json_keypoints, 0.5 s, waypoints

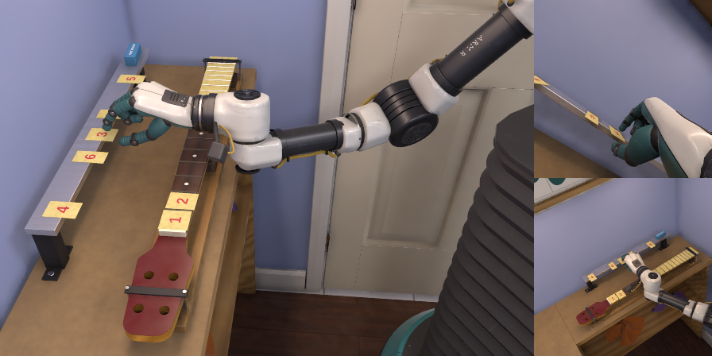R 662 -469 86, 65 -45 -62, 51 -35 79, 11, tips 15 29 125, 15 65 125, 6 44 74, -10 40 66, -21 39 59. Base. Camera 800 279 617, -37 -65 -66, -87 50 0
{"arm": {"points": [583.8, -415.0, 160.2, 653.9, -463.3, 74.3, 669.5, -474.0, 98.5], "thumb": [15.4, 28.7, 124.7], "index": [15.3, 64.6, 125.2], "middle": [6.4, 44.1, 74.2], "ring": [-9.7, 40.3, 66.0], "little": [-21.5, 39.0, 59.4]}, "base": [0.0, 0.0, 0.000]}

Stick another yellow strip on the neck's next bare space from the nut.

{"arm": {"points": [589.6, -418.9, 159.9, 661.0, -467.9, 75.8, 674.2, -476.9, 96.3], "thumb": [14.4, 34.7, 123.7], "index": [15.3, 60.6, 125.2], "middle": [6.1, 44.0, 74.6], "ring": [-10.1, 40.3, 65.9], "little": [-21.2, 39.0, 59.8]}, "base": [0.1, -0.1, 0.000]}
